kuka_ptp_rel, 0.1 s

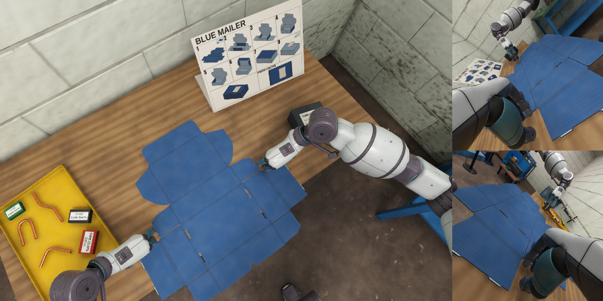R joints 47 50 -27 107 82 -69 -66, 641 -238 33, 26 4 -97, 0 100 4, 21, tips 21 38 153, 30 79 155, 6 78 155. L joints 59 63 -46 106 96 -56 -68, 644 282 50, 24 -5 -97, -4 100 -6, 23, tips 21 -36 153, 30 -80 155, 6 -80 155. Torso joints 467. Base. Camera 483 57 978, 28 -18 -94, -56 -83 0

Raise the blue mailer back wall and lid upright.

R: PTP_REL {A1 0.33, A2 -0.09, A3 -0.03, A4 -0.05, A5 0.04, A6 -0.23, A7 0.16}
R: GRIP(20.8)
L: PTP_REL {A1 -0.02, A2 0.02, A3 0.22, A4 -0.26, A5 0.19, A6 0.57, A7 3.65}
L: GRIP(27.8)
L: SET_thumb({thumb_x -0.1, thumb_y 3.3, thumb_z 0.0})
L: SET_index({index_x 0.0, index_y -3.1, index_z 0.0})
L: SET_middle({middle_x 0.0, middle_y -3.4, middle_z 0.0})
